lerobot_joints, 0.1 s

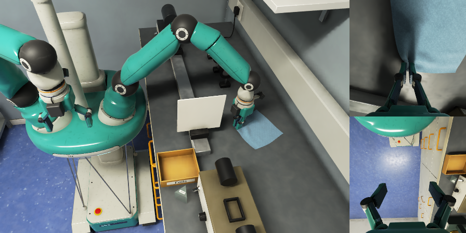R joints -49 27 78 -13 90 51, 367 51 269, 0 0 -100, 0 100 0, 96. L joints 66 18 93 -10 51 -130, 231 636 16, 0 0 -100, 93 36 0, 5. Torso joints 535. Camera 872 263 823, -66 11 -74, 16 99 1
{"right_j1.pos": -48.9, "right_j2.pos": 26.9, "right_j3.pos": 78.4, "right_j4.pos": -13.0, "right_j5.pos": 90.1, "right_j6.pos": 50.6, "right_grip.pos": 100, "left_j1.pos": 65.9, "left_j2.pos": 18.1, "left_j3.pos": 92.5, "left_j4.pos": -10.1, "left_j5.pos": 51.4, "left_j6.pos": -129.8, "left_grip.pos": 6, "t1.pos": 535.2}

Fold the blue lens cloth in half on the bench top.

{"right_j1.pos": -48.9, "right_j2.pos": 26.8, "right_j3.pos": 78.4, "right_j4.pos": -13.0, "right_j5.pos": 90.1, "right_j6.pos": 50.6, "right_grip.pos": 100, "left_j1.pos": 65.6, "left_j2.pos": 17.9, "left_j3.pos": 91.3, "left_j4.pos": -10.0, "left_j5.pos": 52.8, "left_j6.pos": -129.7, "left_grip.pos": 7, "t1.pos": 535.0}
